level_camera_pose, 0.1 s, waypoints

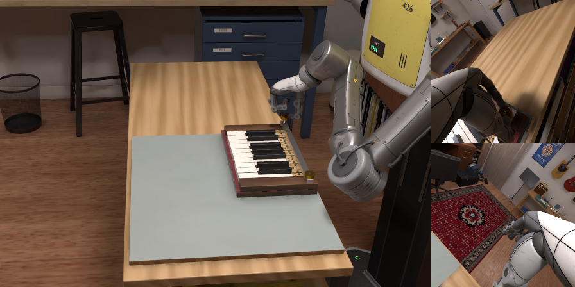R -98 217 1445, 0 100 0, -93 0 -37, 104, tips 9 -10 133, 25 112 135, 7 113 135, -11 113 131. L 221 733 1407, 1 100 1, 89 0 -46, 8, tips 17 -33 123, 19 -67 124, 7 -47 72, -11 -45 64. Camera 810, 2 51 86, 100 -3 0
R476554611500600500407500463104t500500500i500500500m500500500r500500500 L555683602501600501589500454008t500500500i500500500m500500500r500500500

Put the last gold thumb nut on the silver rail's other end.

L555684601501600501589500454000t501496499i500503499m500500501r500500501
